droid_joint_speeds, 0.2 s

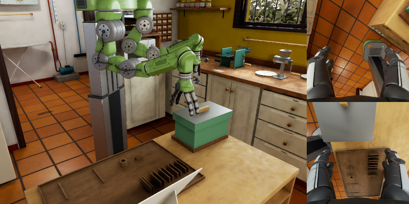R joints 3 -21 89 44 59 -145 87, 489 -217 258, 1 1 -100, 85 -53 0, 126, tips 19 -74 147, 18 74 147, -18 74 147, -18 -74 147. L joints 27 -39 96 55 60 -147 123, 394 354 255, 0 0 -100, 0 -100 0, 126, tips 18 74 147, 18 -74 147, -18 -74 147, -18 74 147. Torso joints 830. Base. Camera 787 -1255 725, -38 85 -38, 92 40 -1

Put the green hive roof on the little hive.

[0.36, -0.17, -0.04, 0.29, 0.15, -0.19, -0.20, 0.00, 0.000, 0.000, 0.000, 0.000, 0.000, 0.000, 0.000, 0.000, 0.000, 0.000, 0.000, 0.000, 0.00, 0.00, -0.01, 0.00, -0.02, 0.02, -0.02, 0.00, 0.000, 0.000, 0.000, 0.000, 0.000, 0.000, 0.000, 0.000, 0.000, 0.000, 0.000, 0.000, 0.004, 0.000, 0.000, 0.00]
